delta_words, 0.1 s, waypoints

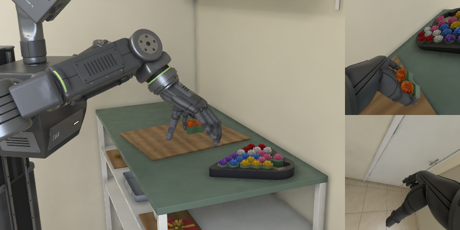R 30 294 839, 0 100 0, 97 0 -24, 81, tips 13 -10 103, 18 89 104, 3 89 105, -11 90 102, -24 88 86. L 64 496 1541, 1 100 -5, -93 0 -36, 46, tips 13 0 105, 13 -78 107, 6 -37 52, -9 -35 47, -18 -35 43. Base. Camera 603, -1 28 96, 100 4 0

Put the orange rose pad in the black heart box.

R right 0 tipaway 0 L right 40 near 33 ccw 4 close 14t500480500i501514502m500500501r500501500l500500500 B500500500
